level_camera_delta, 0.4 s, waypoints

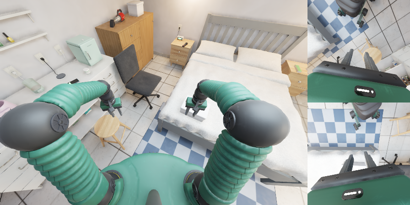R 249 616 353, 0 100 0, -97 0 24, 40. L -253 616 350, -1 100 0, -97 -1 -25, 41. Base. Head 0 54. Camera 1589, 0 81 59, 100 0 0

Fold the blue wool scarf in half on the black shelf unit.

R497498498500500500500 L497500498500500500500 B497525568 E500500
